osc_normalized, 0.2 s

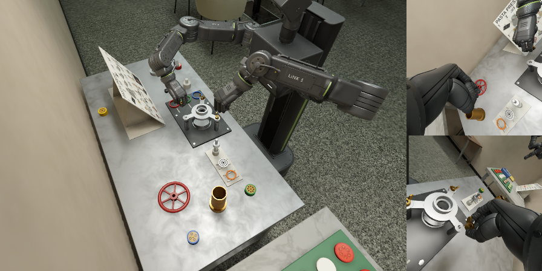R 531 -55 179, 0 0 -100, -29 96 0, 9, tips 13 27 104, 19 50 105, 5 45 104, -9 36 47, -18 35 42. L 472 188 338, 0 0 -100, -98 20 0, 0, tips 18 -37 67, 15 -40 105, 5 -36 63, -8 -34 56, -19 -32 50. Base. Camera 783 643 916, -28 -53 -80, -89 46 0

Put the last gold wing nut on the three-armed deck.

[-0.010, 0.063, -0.067, -0.001, 0.004, 0.228, 1.00, 0.000, 0.000, 0.000, 0.000, 0.000, 0.000, 0.000, 0.000, 0.000, 0.000, 0.000, 0.000, 0.000, 0.000, 0.000, 0.000, 0.000, 0.000, 0.000, 0.000, 0.000, 1.00, 0.000, 0.000, 0.000, 0.000, 0.000, 0.000, 0.000, 0.000, 0.000, 0.000, 0.000, 0.000, 0.000, 0.000, 0.000, 0.000, 0.000, 0.000]
